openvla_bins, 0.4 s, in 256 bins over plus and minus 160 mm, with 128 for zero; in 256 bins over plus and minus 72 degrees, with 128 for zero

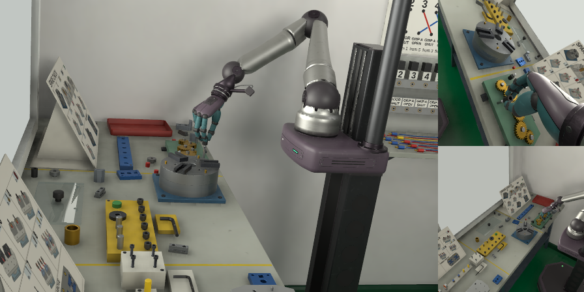R -42 -28 1884, -12 95 30, -66 14 -73, 10, tips 14 35 124, 23 60 125, 6 60 125, -10 43 55, -22 42 51. Base. Camera 631, 11 -95 -30

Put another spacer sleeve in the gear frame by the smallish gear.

127 134 130 128 128 129 0 128 128 128 128 128 128 128 128 128 128 128 128 128 128 128 128 128 128
